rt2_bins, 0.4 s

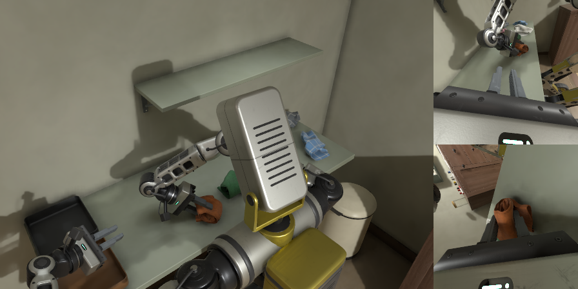R 336 -25 38, -53 -64 -56, 36 43 -83, 32. L 353 275 141, 20 -94 -28, -91 -8 -40, 17. Base. Camera -303 468 917, 61 -52 -60, -65 -76 0

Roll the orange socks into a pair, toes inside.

0 135 136 138 140 118 127 174 128 128 128 128 128 128 214 128 128 128
